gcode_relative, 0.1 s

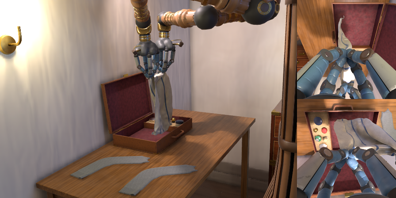R 622 -104 1194, 2 10 -99, 80 59 8, 0, tips 0 -6 177, 10 6 178, -1 14 171, -16 1 175. L 647 50 1194, -1 -11 -99, 80 59 -7, 0, tips 0 9 179, 9 -1 179, 1 -12 179, -13 -1 179. Base. Camera -35 1590 1484, 40 -88 -25, -92 -40 -5

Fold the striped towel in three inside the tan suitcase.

T2 G91 G1 X0.0 Y0.0 Z0.0 A0.0 B0.0 C0.0 S0.0
